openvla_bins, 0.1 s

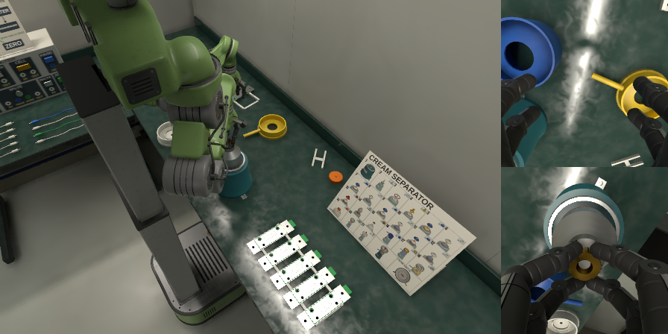R -87 -99 1229, 1 64 77, -49 67 -55, 6, tips 20 -9 145, 18 13 145, -18 8 144, -18 -7 146. L -86 -300 1442, 2 64 77, 72 -54 44, 94, tips 18 55 147, 18 -55 147, -18 -55 146, -18 55 146. Base. Camera 1919, -2 -64 -77

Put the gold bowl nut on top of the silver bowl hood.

128 128 128 129 148 153 0 128 128 128 128 128 128 128 128 128 128 128 128 128 128 128 128 128 128 192 128 128 128 128 128 128 128 128 128 128 128 128 128 128 128
